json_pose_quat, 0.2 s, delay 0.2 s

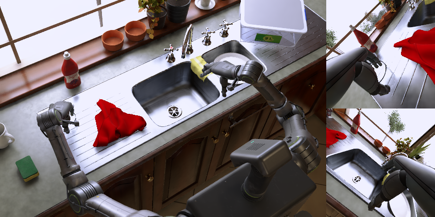R 614 -346 314, 18 3 -98, 97 17 18, 114, tips 18 -13 147, 25 124 148, 5 125 149, -15 125 145, -33 123 122. L 842 276 221, 8 -6 -99, -81 58 -10, 72, tips 18 -8 148, 25 -98 149, 5 -99 150, -15 -95 145, -33 -96 130. Camera -178 517 1675, 47 -35 -81, -56 -83 4
{"right": {"position": [0.614, -0.346, 0.314], "rotation": [0.058, 0.640, 0.763, 0.068], "gripper": 0.114, "thumb": [0.018, -0.013, 0.147], "index": [0.025, 0.124, 0.148], "middle": [0.005, 0.125, 0.149], "ring": [-0.015, 0.125, 0.145], "little": [-0.033, 0.123, 0.122]}, "left": {"position": [0.842, 0.276, 0.221], "rotation": [0.023, -0.456, 0.889, -0.045], "gripper": 0.072, "thumb": [0.018, -0.008, 0.148], "index": [0.025, -0.098, 0.149], "middle": [0.005, -0.099, 0.150], "ring": [-0.015, -0.095, 0.145], "little": [-0.033, -0.096, 0.130]}}

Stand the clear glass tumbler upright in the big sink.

{"right": {"position": [0.614, -0.346, 0.313]}, "left": {"position": [0.842, 0.276, 0.227], "gripper": 0.055, "thumb": [0.019, -0.032, 0.146], "index": [0.024, -0.085, 0.148], "middle": [0.005, -0.091, 0.148], "ring": [-0.015, -0.092, 0.145], "little": [-0.033, -0.094, 0.130]}}
